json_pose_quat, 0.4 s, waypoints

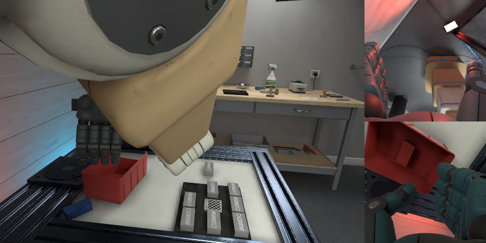R 575 -425 995, 9 6 -99, -90 43 -6, 38, tips 0 -33 180, 43 30 184, 14 30 184, -14 30 184, -43 30 184. L 652 241 946, 0 0 -100, 0 -100 0, 156, tips 0 97 180, 43 -93 183, 14 -93 183, -14 -93 183, -43 -93 183. Camera -61 -206 1292, 74 -61 -30, -63 -78 4
{"right": {"position": [0.575, -0.425, 0.995], "rotation": [0.055, -0.534, 0.844, 0.002], "gripper": 0.038, "thumb": [0.000, -0.033, 0.180], "index": [0.043, 0.030, 0.184], "middle": [0.014, 0.030, 0.184], "ring": [-0.014, 0.030, 0.184], "little": [-0.043, 0.030, 0.184]}, "left": {"position": [0.652, 0.241, 0.946], "rotation": [0.001, -1.000, 0.000, 0.002], "gripper": 0.156, "thumb": [0.000, 0.097, 0.180], "index": [0.043, -0.093, 0.183], "middle": [0.014, -0.093, 0.183], "ring": [-0.014, -0.093, 0.183], "little": [-0.043, -0.093, 0.183]}}

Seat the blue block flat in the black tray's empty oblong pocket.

{"right": {"position": [0.542, -0.359, 0.973], "rotation": [0.069, -0.717, 0.694, 0.000], "thumb": [0.000, -0.034, 0.180], "middle": [0.014, 0.031, 0.184], "ring": [-0.014, 0.031, 0.184], "little": [-0.043, 0.031, 0.184]}, "left": {"rotation": [0.001, -1.000, 0.000, 0.001]}}
